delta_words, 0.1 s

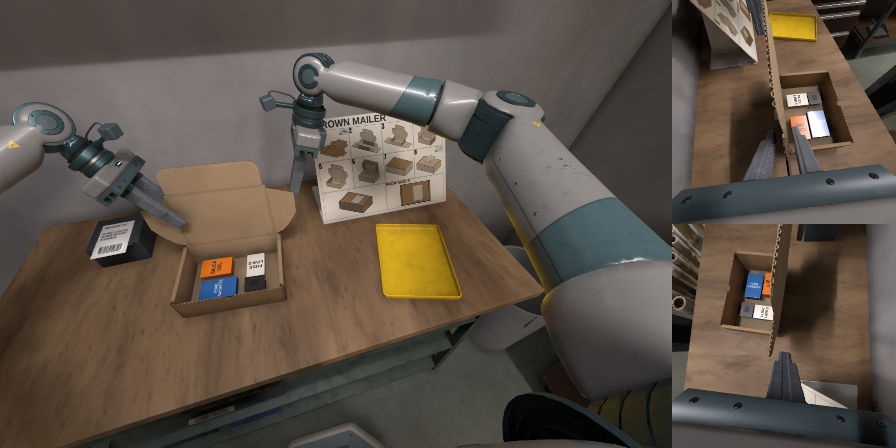R -102 419 518, -25 96 -15, -19 10 98, 0. L -360 437 442, 55 84 2, 19 -10 -98, 30. Base. Head -14 46. Camera 1460, 0 72 69, 100 0 0

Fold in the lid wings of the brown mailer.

R right 1 up 1 near 5 L right 1 down 2 tipright 1 close 30 E500499
